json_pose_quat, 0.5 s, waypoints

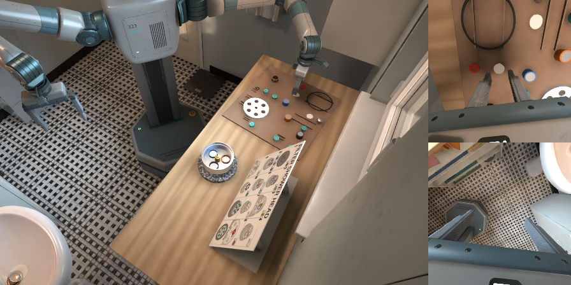R 446 -403 251, 0 0 -100, 0 -100 0, 128. L 453 619 53, 0 -1 -100, 67 -74 0, 42. Base. Camera 1245 -96 1088, -52 18 -84, 35 94 -1
{"right": {"position": [0.446, -0.403, 0.251], "rotation": [0.000, -1.000, 0.000, 0.001], "gripper": 0.128}, "left": {"position": [0.453, 0.619, 0.053], "rotation": [0.003, 0.933, 0.359, -0.002], "gripper": 0.042}, "base": [0.000, 0.000, 0.000]}

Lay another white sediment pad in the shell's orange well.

{"left": {"position": [0.453, 0.621, 0.052], "rotation": [0.001, 0.933, 0.361, 0.000]}}
